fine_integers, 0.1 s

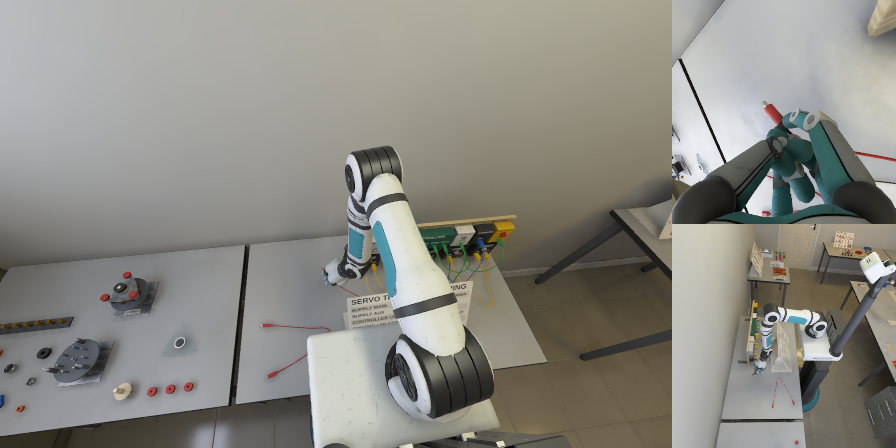R 492 139 882, 33 38 -87, -90 -13 -40, 16, tips 0 32 87, 11 -4 145, -7 -8 125, -5 -1 140, 18 4 102. Base. Camera 16 177 1874, 59 -9 -80, -14 -99 0
49241,13941,88161,-20404,16387,-316,1630,0,3210,8677,1057,-376,14543,-749,-830,12532,-500,-129,14014,1843,362,10234,0,0,0

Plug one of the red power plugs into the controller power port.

49282,14932,90865,-20465,16263,-257,2692,0,2802,9989,-749,253,13229,-1271,-1792,10973,1224,-941,12630,1992,611,9290,3,0,-1
